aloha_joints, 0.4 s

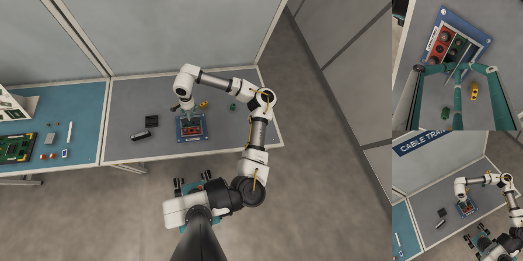R joints 100 33 -84 96 -84 102 -109, 501 -73 131, -3 -5 -100, 99 -13 -2, 1, tips 0 -9 199, 5 3 199, -5 3 199. Torso joints 304. Base. Camera 96 -19 944, 35 -8 -93, -23 -97 0
[1.744, 0.576, -1.473, 1.674, -1.469, 1.773, -1.900, 0.01, 0.000, -0.009, 0.199, 0.005, 0.003, 0.199, -0.005, 0.003, 0.199, 0.304, 0.000, 0.000, 0.000]

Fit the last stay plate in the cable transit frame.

[1.711, 0.569, -1.495, 1.677, -1.495, 1.756, -1.902, 0.00, 0.000, -0.002, 0.197, 0.000, -0.004, 0.196, 0.001, -0.003, 0.196, 0.304, 0.000, 0.000, 0.000]
